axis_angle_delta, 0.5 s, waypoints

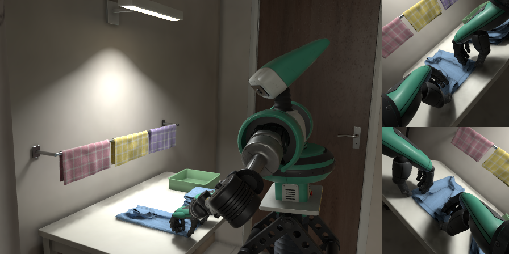R 330 39 839, 20 16 -97, 94 23 24, 23, tips 15 28 124, 21 66 125, 4 66 125, -13 67 121, -27 68 109. L 331 147 839, 17 -18 -97, -89 40 -23, 22, tips 15 -29 124, 21 -66 125, 4 -66 125, -13 -66 122, -28 -68 109. Base. Camera -149 1234 1414, 39 -91 -15, -92 -40 1

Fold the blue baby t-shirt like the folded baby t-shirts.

right position: 0.6 0.1 -0.5; rotation: -0.74 -0.54 -0.40 0.2; gripper: 0.7; thumb: 0.1 0.7 0.0; index: 0.0 -1.1 0.0; middle: 0.0 -0.9 0.0; ring: 0.0 -1.0 0.0; little: 0.0 -1.0 0.0
left position: 0.5 -0.1 -0.4; rotation: -0.03 -0.01 1.00 0.5; gripper: 0.8; thumb: 0.0 -0.6 0.1; index: 0.0 1.0 0.0; middle: 0.0 0.9 0.0; ring: 0.0 1.2 0.0; little: 0.0 1.1 0.0
base: 0.0 0.0 0.0
